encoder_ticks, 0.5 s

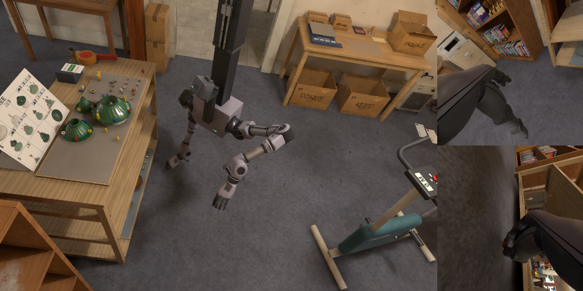R joints -31 3 57 -147 -37 118, 189 -278 34, 30 -61 -73, 95 26 18, 0, tips 13 35 125, 21 57 126, 5 44 68, -12 41 60, -27 38 55. L joints -5 128 127 86 -36 55, 488 386 677, 0 0 -100, -100 0 0, 96, tips 15 12 123, 26 -105 124, 5 -106 125, -16 -106 122, -40 -102 103. Torso joints 13. Base. Camera 1252 669 2083, -58 -28 -76, -57 81 14
1701,2082,2696,380,1626,3389,0,13,35,125,21,57,126,5,44,68,-12,41,60,-27,38,55,1991,3508,3497,3026,1642,2669,96,15,12,123,26,-105,124,5,-106,125,-16,-106,122,-40,-102,103,13,0,0,2048

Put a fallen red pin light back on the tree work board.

1734,2071,2615,345,1584,3423,0,14,40,123,21,52,125,5,44,67,-11,41,60,-27,38,55,1992,3506,3497,3026,1640,2668,96,15,12,123,26,-105,124,5,-106,125,-16,-106,122,-40,-102,103,13,0,0,2048
